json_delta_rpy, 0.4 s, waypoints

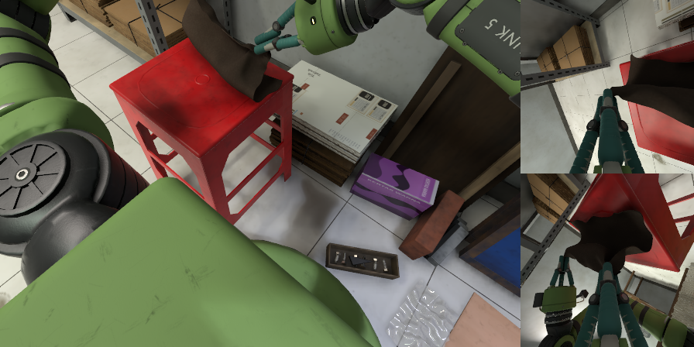R 406 298 514, -19 80 -58, -23 -61 -76, 4. L 434 510 539, 32 50 -81, 20 -87 -46, 4. Camera 101 43 771, 39 33 -86, 65 -76 0

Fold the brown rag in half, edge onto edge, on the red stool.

{"right": {"position": {"x": 1.7, "y": -0.5, "z": -34.3}, "rotation": {"roll": -1.8, "pitch": -4.2, "yaw": 0.3}, "grip": 0.00}, "left": {"position": {"x": 5.3, "y": -0.5, "z": -53.3}, "rotation": {"roll": 0.0, "pitch": 14.6, "yaw": 0.0}, "grip": 0.00}}
